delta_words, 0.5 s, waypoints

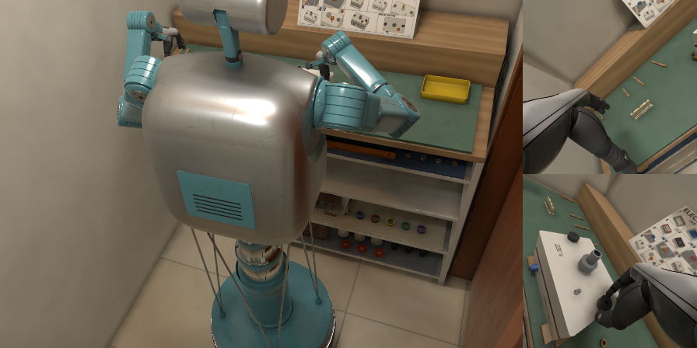R 101 1050 1334, 1 100 1, -15 -1 99, 19, tips 15 23 125, 15 71 126, 6 44 74. L -402 992 1455, 0 100 0, -32 0 -95, 96, tips 15 12 123, 21 -106 124, 4 -106 125. Base. Camera 1984, -8 74 66, 99 10 0

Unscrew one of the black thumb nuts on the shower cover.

R right 0 cw 36 open 1t500501500i500499500m500500500 L near 1
